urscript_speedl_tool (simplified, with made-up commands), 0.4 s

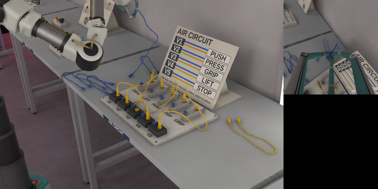R -82 552 1832, 23 74 64, 90 8 -42, 4, tips 0 -13 198, 5 4 197, -3 5 198. Base. Camera 902, -3 48 88, 100 7 0

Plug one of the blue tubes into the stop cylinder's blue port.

speedl(in_tool([-0.097, 0.179, -0.109, -0.44, 0.45, 0.32]), a=5)
rq_move(203)
set_thumb([0.000, 0.013, -0.008])
set_index([-0.016, -0.010, -0.013])
set_middle([0.015, -0.009, -0.012])
set_base([0.000, 0.000, 0.000])
